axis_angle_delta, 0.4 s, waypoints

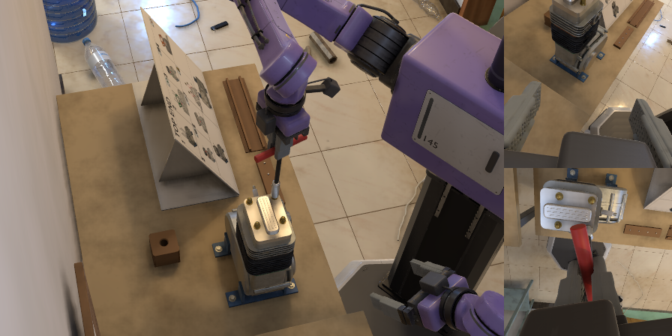R 364 -247 454, 0 0 -100, -27 -96 1, 13. L 395 63 365, -10 -80 -59, -99 13 0, 94. Base. Camera 1100 269 1592, -47 -37 -80, -66 75 5

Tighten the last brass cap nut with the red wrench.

right position: 0.0 0.0 -0.3; rotation: -0.12 -0.90 -0.41 0.2; gripper: 0.5
left position: 0.0 0.0 0.0
base: 0.0 0.0 0.0
